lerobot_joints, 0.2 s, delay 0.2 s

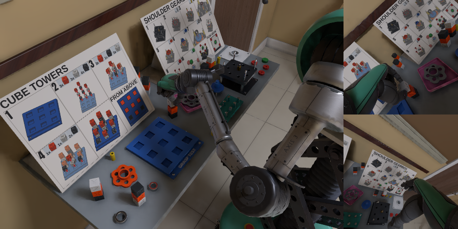R joints 110 21 -80 109 -108 98 -96, 430 38 1178, 0 0 -100, 100 0 0, 96, tips 15 -12 123, 21 106 124, 4 106 125, -13 107 122, -28 104 102. L joints -15 45 7 126 29 -59 22, 436 323 885, 15 1 -99, -99 1 -15, 12, tips 15 -28 125, 15 -66 126, 6 -43 74, -10 -40 66, -21 -39 60. Torso joints 301. Camera -134 738 1519, 57 -41 -71, -58 -82 1
{"right_j1.pos": 110.2, "right_j2.pos": 21.2, "right_j3.pos": -79.7, "right_j4.pos": 108.7, "right_j5.pos": -107.8, "right_j6.pos": 98.0, "right_j7.pos": -95.6, "right_grip.pos": 100, "right_thumb_x.pos": 14.9, "right_thumb_y.pos": -11.9, "right_thumb_z.pos": 123.1, "right_index_x.pos": 21.1, "right_index_y.pos": 105.6, "right_index_z.pos": 124.2, "right_middle_x.pos": 3.9, "right_middle_y.pos": 106.2, "right_middle_z.pos": 125.3, "right_ring_x.pos": -12.6, "right_ring_y.pos": 106.7, "right_ring_z.pos": 121.6, "right_little_x.pos": -28.2, "right_little_y.pos": 104.4, "right_little_z.pos": 102.2, "left_j1.pos": -15.2, "left_j2.pos": 44.5, "left_j3.pos": 7.4, "left_j4.pos": 125.6, "left_j5.pos": 28.9, "left_j6.pos": -58.6, "left_j7.pos": 22.3, "left_grip.pos": 12, "left_thumb_x.pos": 14.7, "left_thumb_y.pos": -27.9, "left_thumb_z.pos": 124.5, "left_index_x.pos": 15.1, "left_index_y.pos": -65.8, "left_index_z.pos": 125.7, "left_middle_x.pos": 6.1, "left_middle_y.pos": -43.4, "left_middle_z.pos": 74.1, "left_ring_x.pos": -10.0, "left_ring_y.pos": -40.2, "left_ring_z.pos": 66.1, "left_little_x.pos": -21.3, "left_little_y.pos": -39.0, "left_little_z.pos": 59.6, "t1.pos": 301.2}

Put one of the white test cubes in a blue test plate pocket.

{"right_j1.pos": 110.2, "right_j2.pos": 21.3, "right_j3.pos": -79.7, "right_j4.pos": 108.7, "right_j5.pos": -107.8, "right_j6.pos": 98.0, "right_j7.pos": -95.5, "right_grip.pos": 100, "right_thumb_x.pos": 14.9, "right_thumb_y.pos": -11.9, "right_thumb_z.pos": 123.1, "right_index_x.pos": 21.1, "right_index_y.pos": 105.6, "right_index_z.pos": 124.3, "right_middle_x.pos": 3.9, "right_middle_y.pos": 106.2, "right_middle_z.pos": 125.3, "right_ring_x.pos": -12.6, "right_ring_y.pos": 106.7, "right_ring_z.pos": 121.6, "right_little_x.pos": -28.2, "right_little_y.pos": 104.3, "right_little_z.pos": 102.2, "left_j1.pos": -24.8, "left_j2.pos": 39.9, "left_j3.pos": 16.1, "left_j4.pos": 127.9, "left_j5.pos": 19.6, "left_j6.pos": -55.2, "left_j7.pos": 24.6, "left_grip.pos": 0, "left_thumb_x.pos": 16.8, "left_thumb_y.pos": -41.9, "left_thumb_z.pos": 120.5, "left_index_x.pos": 17.3, "left_index_y.pos": -52.6, "left_index_z.pos": 121.6, "left_middle_x.pos": 6.1, "left_middle_y.pos": -43.4, "left_middle_z.pos": 71.1, "left_ring_x.pos": -9.9, "left_ring_y.pos": -40.2, "left_ring_z.pos": 63.1, "left_little_x.pos": -20.3, "left_little_y.pos": -38.9, "left_little_z.pos": 56.6, "t1.pos": 301.2}
